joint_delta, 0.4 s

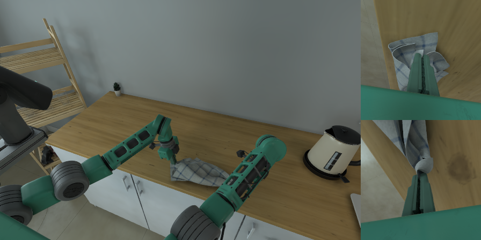R joints 26 47 38 16 139 132 28, 593 -489 922, 0 15 -99, 98 -18 -3, 2. L joints -30 57 16 28 151 117 80, 587 -149 908, -1 -20 -98, 100 -4 0, 2. Torso joints 231. Base. Camera 75 -403 1655, 71 30 -63, 37 -93 -3

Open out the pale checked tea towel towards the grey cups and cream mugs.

R500500500500500499500498 L501498506501494511494498 B500500500
